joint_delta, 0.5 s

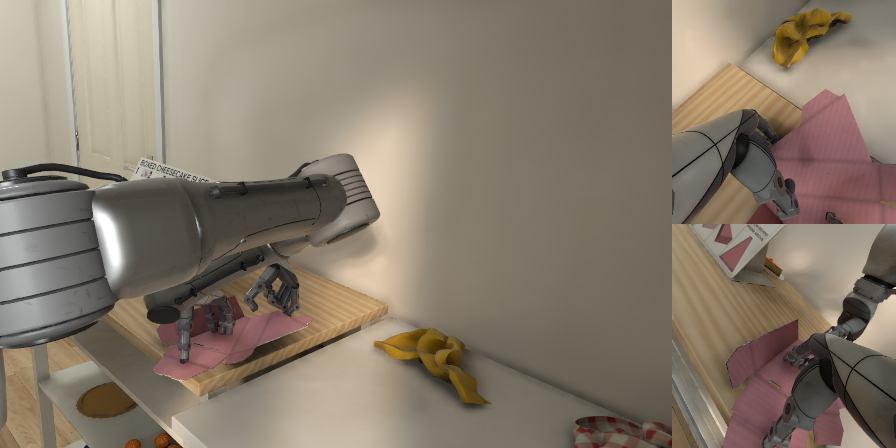R joints 88 24 -109 110 35 -68 117, 575 85 16, 2 0 -100, 98 17 2, 104, tips 9 -10 133, 25 112 135, 6 114 135, -11 113 131. L joints 66 17 -48 57 67 -85 13, 725 38 29, -49 10 -87, -71 54 46, 29, tips 15 -19 122, 16 -82 123, 7 -47 80, -11 -43 72. Torso joints 761. Base. Camera -103 -596 527, 84 48 -27, 51 -86 6

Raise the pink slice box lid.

R497499501493521513490489t500500500i500500500m499490502r500500500 L455564571599562487474499t500500500m500500500r500500500 B500500500
